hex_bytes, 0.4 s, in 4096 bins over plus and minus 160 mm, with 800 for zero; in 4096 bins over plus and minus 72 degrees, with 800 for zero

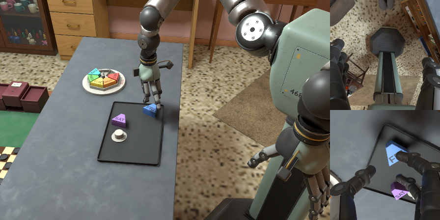R -39 747 929, -1 100 1, 43 1 -90, 111, tips 0 -25 145, 23 27 146, 0 103 128, -23 26 147. L 264 521 369, 0 100 0, -70 0 71, 126, tips 0 76 145, 23 -74 147, 0 -74 147, -23 -74 147. Base. Camera 836, 2 67 75, 100 -4 0

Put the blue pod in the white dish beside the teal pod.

8448928867FB8017D11EF800800800800800800800800800800800800801804800800800800000800800800800800800800800800800800800800800800
